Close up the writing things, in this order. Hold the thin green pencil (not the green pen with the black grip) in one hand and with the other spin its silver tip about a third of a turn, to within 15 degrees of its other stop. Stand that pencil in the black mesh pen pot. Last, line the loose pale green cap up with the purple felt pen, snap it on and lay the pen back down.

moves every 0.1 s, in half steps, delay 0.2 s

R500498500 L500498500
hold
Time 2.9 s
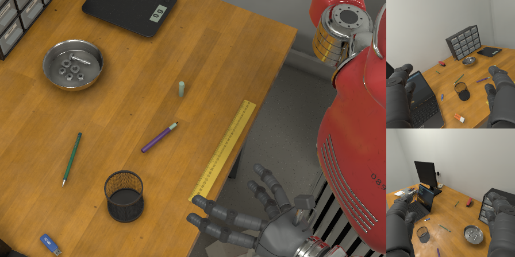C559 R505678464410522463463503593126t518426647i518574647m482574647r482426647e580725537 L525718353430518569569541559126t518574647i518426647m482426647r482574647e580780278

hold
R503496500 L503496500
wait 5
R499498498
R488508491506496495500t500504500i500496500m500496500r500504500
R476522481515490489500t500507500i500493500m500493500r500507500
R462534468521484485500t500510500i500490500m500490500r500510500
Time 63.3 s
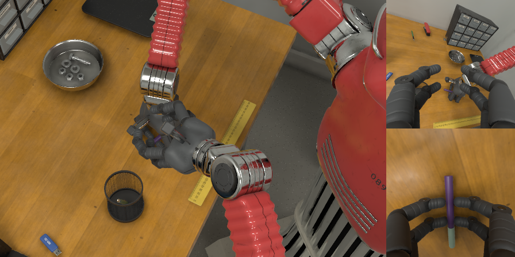C559 R495813433500600500429500571014t518484629i518514630m482514630r482486630e516702493 L493734393441549564554465577034t518525647i518475647m482475647r482525646e555736285

R502438513488500501500m500501500
R503432525480500503500
R505432534470500503500
R504434536465500503500
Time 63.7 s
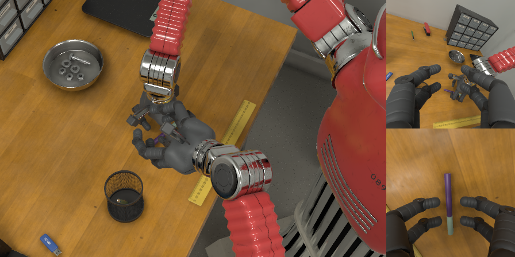C559 R495804434499600496429503571029t518477630i518522630m482523631r482477631e522699500 L493734393441549564554465577034t518525647i518475647m482475647r482525646e555736285

R506440532468500504500
R505446526472500503500
R504456522478500501500
R503472515486500501500
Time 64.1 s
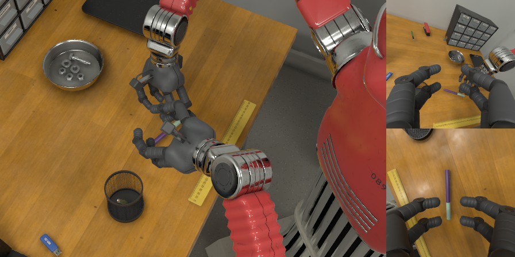C559 R496791440496596473429516568029t518477630i518523631m482523630r482477631e541714523 L493734393441549564554465577034t518525647i518475647m482475647r482525646e555736285

hold
hold
R501496502
hold
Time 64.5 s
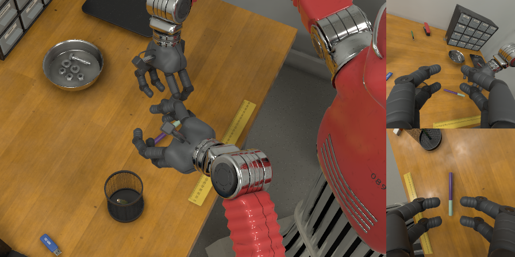C559 R496785443495592462429524566029t518477630i518523631m482523630r482477631e550735530 L493734393441549564554465577034t518525647i518475647m482475647r482525646e555736285

hold
R500496500
hold
hold
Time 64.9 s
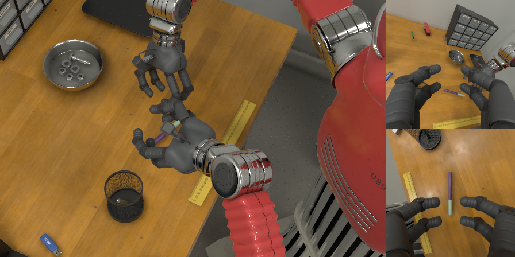C559 R496785443496593462429523566029t518477630i518523631m482523630r482477631e550734530 L493734393441549564554465577034t518525647i518475647m482475647r482525646e555736285

hold
hold
hold
hold
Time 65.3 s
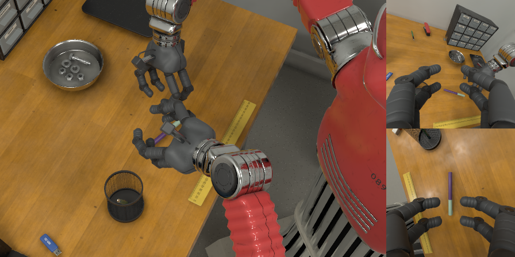C559 R496785443496593462429523566029t518477630i518523631m482523630r482477631e550734530 L493734393441549564554465577034t518525647i518475647m482475647r482525646e555736285

hold
hold
hold
hold
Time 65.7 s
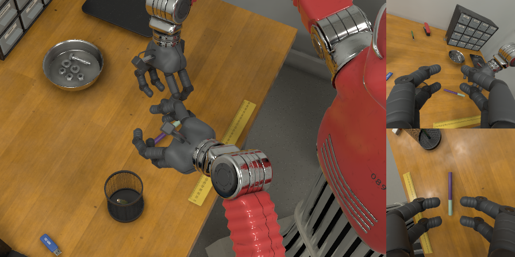C559 R496785443496593463429523566029t518477630i518523631m482523630r482477631e550734530 L493734393441549564554465577034t518525647i518475647m482475647r482525646e555736285

hold
hold
hold
hold
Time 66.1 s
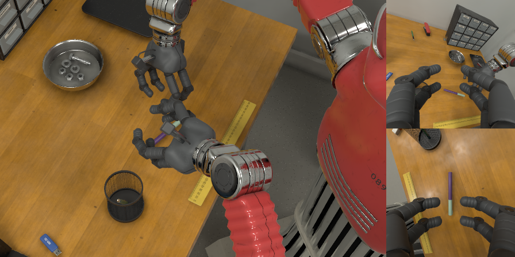C559 R496785443496593463429523566029t518477630i518523631m482523630r482477631e550734530 L493734393441549564554465577034t518525647i518475647m482475647r482525646e555736285

done
